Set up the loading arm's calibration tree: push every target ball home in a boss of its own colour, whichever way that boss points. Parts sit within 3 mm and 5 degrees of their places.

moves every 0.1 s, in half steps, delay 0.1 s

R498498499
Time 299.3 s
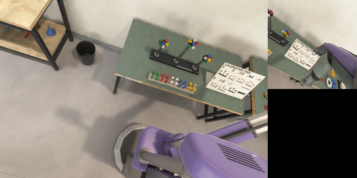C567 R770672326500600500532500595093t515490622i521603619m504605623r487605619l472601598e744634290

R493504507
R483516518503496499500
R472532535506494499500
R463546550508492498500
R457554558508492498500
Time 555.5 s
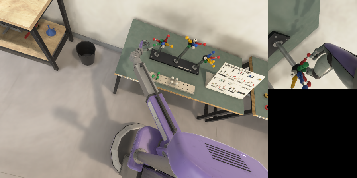C567 R587758444594502534467530589034t514523622i523572623m506572623r491531578l482532570e557740380

hold
hold
R502496494498500503500
R499496490497500508500
R500494486494498513500
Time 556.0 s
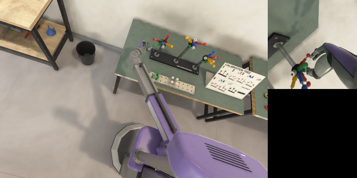C567 R585758443594504534467531589034t514523622i523572623m506572623r491531578l482532570e556739379

R503492481491498521500
R509490475488496526500
R512490472487496530500
R514492468488494533500
R518494466490494534500
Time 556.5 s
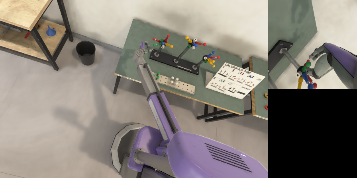C567 R586757438590526535457531585034t514523622i523572623m506572623r491531578l482532570e561730375

R519498464489494536500
R521500464490492537500
R527500463493492536500
R532504459493492536500
R535508458493492536500
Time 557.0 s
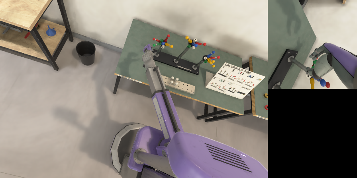C567 R591759429574555538443522579034t514523622i523572623m506572623r491531578l482532570e575720366

R538510458496492536500
R540510457497492537500
R541512455497492537500
R543512457497492537500
R543514457497492537500
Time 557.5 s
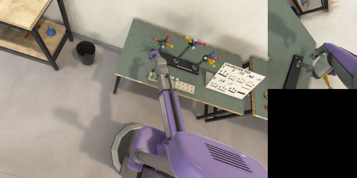C567 R600763418550576541433504574034t515523622i523572623m506572623r491531578l482532570e595718355

R545514458497492537500
R543514457497492537500
R543516457497492537500
R543516457497492537500
R542516458497492537500
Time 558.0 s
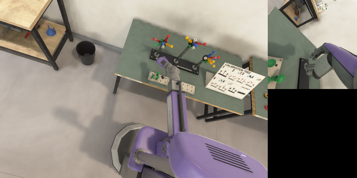C567 R610767407520589542430483569034t514523622i523572623m506572623r491531578l482532570e617722345

R542516458497492537500
R539520459497492537500
R537526462497492534500
R527540470498494528500
R518554480498494521500
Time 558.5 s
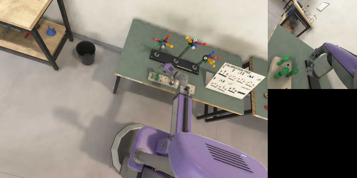C567 R618773397489591541433463565034t514523622i523572623m506572623r491531578l482532570e636730338

R504560493498496513500
R495558504
R493548507
R494538508
R497530505
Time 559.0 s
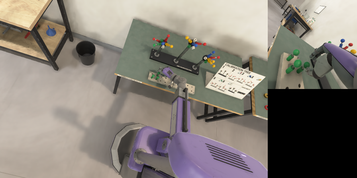C567 R618787397481590540435458563034t514523622i523572623m506572623r491531578l482532570e641744339

R497522505
R499512502
hold
R501498498
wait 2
Rt501505500i500496500m500495500
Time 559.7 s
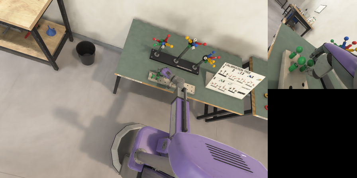C567 R617791398481590540435458563034t514523622i523572623m506572623r491531578l482532570e640749340

Rt501506500i500495500m500494500
R501500498t500506500i500495500m500494500
Rt500505500i500494500m500494500
Rt500505500i500495500m500494500
Rt500501499i500494499m500496499
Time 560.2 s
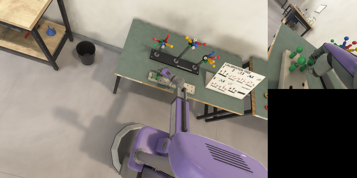C567 R617792398481590540435458564021t515529623i524565623m506565624r491531578l482532570e640749340

Rt501508497i500496499m500496498
Rt502521492i499491498m499491496r500499496l501500498
Rt504533485i498486496m499486493l501499496
Rt504533484i497484495m499484492r501499496l502499496
Ri497483495m499483492r501499496l502499496
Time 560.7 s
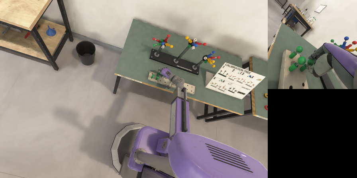C567 R617792398481590540435458564016t515532622i524564623m506563623r491531576l483531567e640749340

Rt504531485r500499496l501500496
Ri497482495r500499496l501499496
Rr500499496l501499496
Rr500499496l501500497
hold
Rr500499496l500500498
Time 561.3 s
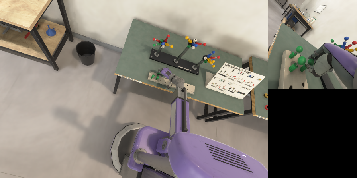C567 R617792398481590540435458564016t515532622i524564623m505562623r492529570l484530560e640749340

hold
Rt503531485r500500496l500500499
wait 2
R501488498r500500497l500501500
R501478498
R501472498
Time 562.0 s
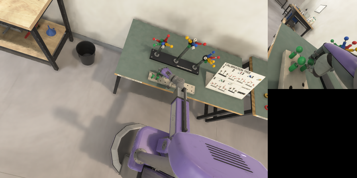C567 R617791398481590540435458563016t515532622i524564623m505562623r492528566l484530557e640748340

R501468498
R503460499
R502452501
R502438504
R499426504
